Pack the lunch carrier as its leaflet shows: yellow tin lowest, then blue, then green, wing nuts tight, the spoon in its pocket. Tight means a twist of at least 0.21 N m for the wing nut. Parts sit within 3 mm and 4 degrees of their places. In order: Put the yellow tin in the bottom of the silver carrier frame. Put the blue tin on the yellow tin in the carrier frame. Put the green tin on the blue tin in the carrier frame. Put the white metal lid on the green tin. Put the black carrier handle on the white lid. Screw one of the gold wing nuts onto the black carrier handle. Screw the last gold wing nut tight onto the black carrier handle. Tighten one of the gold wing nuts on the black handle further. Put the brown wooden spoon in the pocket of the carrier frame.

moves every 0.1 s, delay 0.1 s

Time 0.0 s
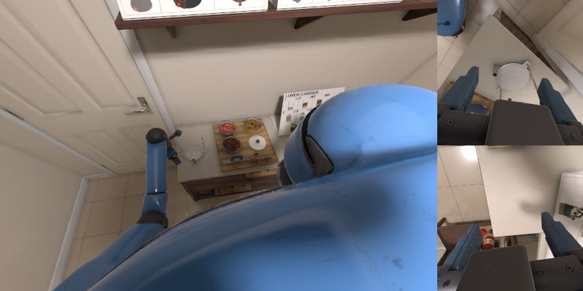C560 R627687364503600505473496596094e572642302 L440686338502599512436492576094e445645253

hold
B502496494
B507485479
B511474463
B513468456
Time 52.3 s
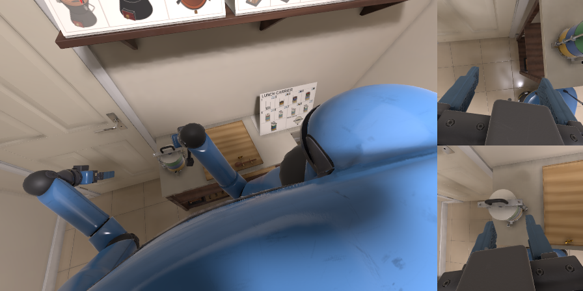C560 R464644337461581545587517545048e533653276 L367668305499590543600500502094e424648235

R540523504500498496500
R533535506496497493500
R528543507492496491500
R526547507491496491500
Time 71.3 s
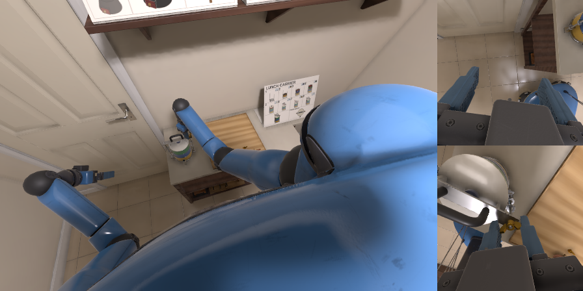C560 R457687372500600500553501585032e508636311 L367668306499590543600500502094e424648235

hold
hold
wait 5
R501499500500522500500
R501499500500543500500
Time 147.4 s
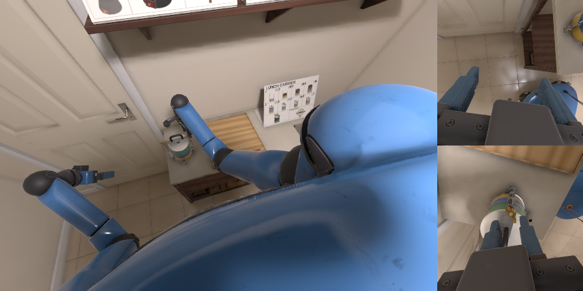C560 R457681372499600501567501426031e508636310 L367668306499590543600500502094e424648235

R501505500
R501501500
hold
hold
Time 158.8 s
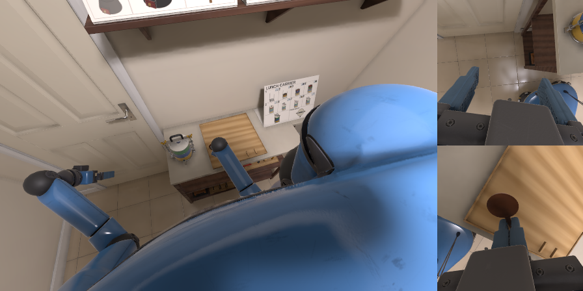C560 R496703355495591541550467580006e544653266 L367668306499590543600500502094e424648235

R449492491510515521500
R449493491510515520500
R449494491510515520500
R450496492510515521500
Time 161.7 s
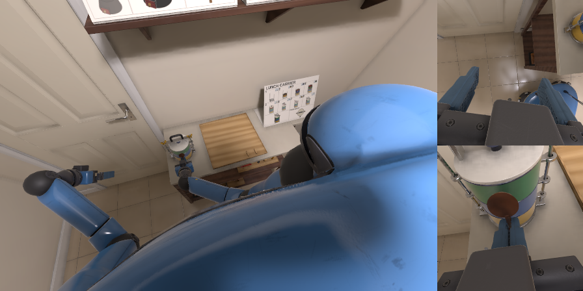C560 R446714346474557578595501532006e532653273 L367668306499590543600500502094e424648235

hold
hold
R500501500
hold
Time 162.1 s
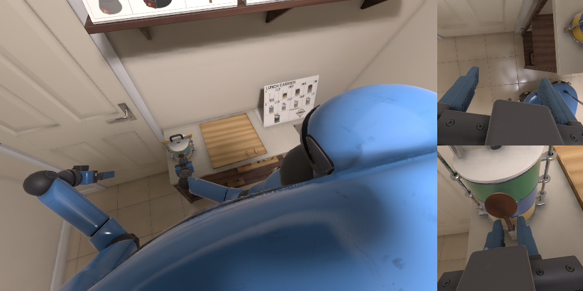C560 R446714346474557578595501532026e532653273 L367668306499590543600500502094e424648235

hold
hold
hold
hold
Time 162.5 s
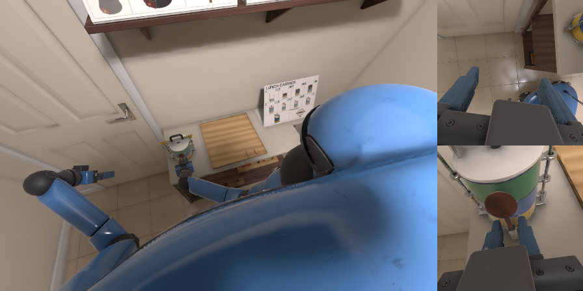C560 R446714346474557578595501532026e532653273 L367668306499590543600500502094e424648235

R502496495
R504491489500500500540
R506485483498500499540
R507480480494500498540
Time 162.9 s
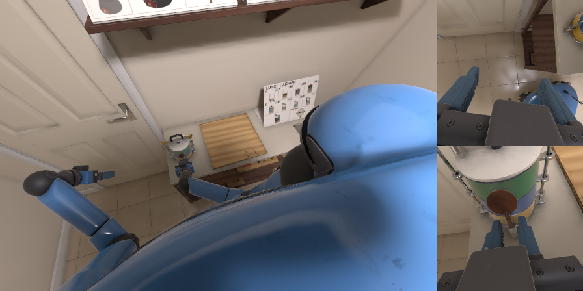C560 R448712342474558577595501531026e536653271 L367668306499590543600500502094e424648235

R506476482489500497540
R505475486485500495540
R504475488483500494535
R504475488482500493500
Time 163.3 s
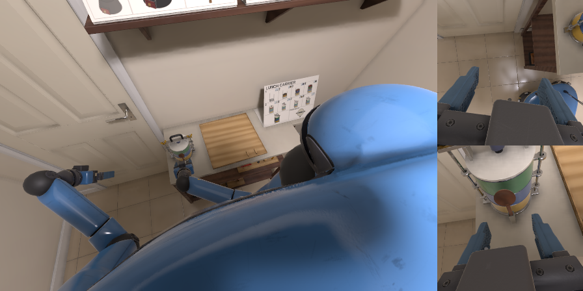C560 R450702335478572566595501531081e538653271 L367668306499590543600500502094e424648235

R504475487482500493500
R504475487483500494500
R503481490487500496500
R502487494491500497500
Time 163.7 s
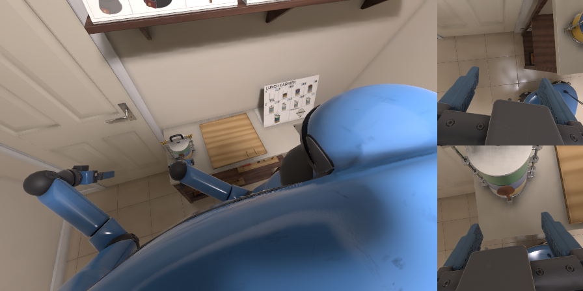C560 R452691329484588545595500532094e534653273 L367668306499590543600500502094e424648235

R501494497495500498500
R500498500
hold
hold
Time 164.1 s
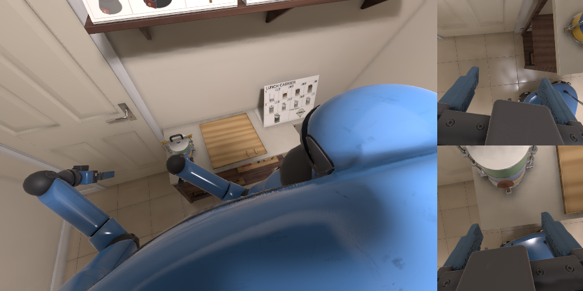C560 R452689328486591540595500532094e532653274 L367668306499590543600500502094e424648235

hold
hold
hold
hold
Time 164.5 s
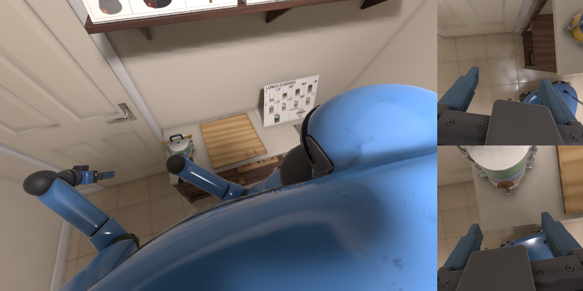C560 R452689328486591540595500532094e532653274 L367668306499590543600500502094e424648235

hold
hold
hold
hold
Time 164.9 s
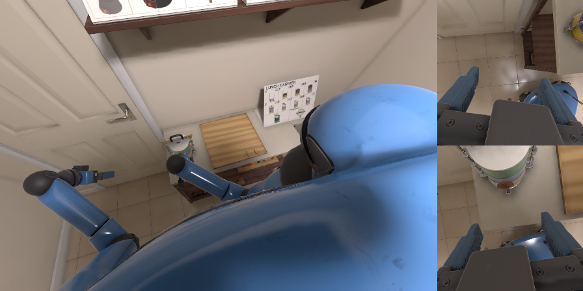C560 R452689328486591540595500532094e532653274 L367668306499590543600500502094e424648235

done
